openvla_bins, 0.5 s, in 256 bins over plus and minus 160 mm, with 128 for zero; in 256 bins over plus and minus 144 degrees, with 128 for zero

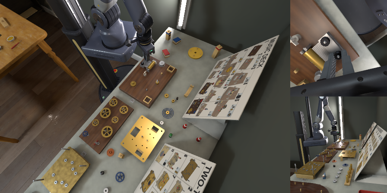R 9 -224 831, 8 42 90, -52 -76 40, 16. Base. Camera 720, -8 -42 -90

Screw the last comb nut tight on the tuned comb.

128 128 128 129 132 136 18 128 128 128
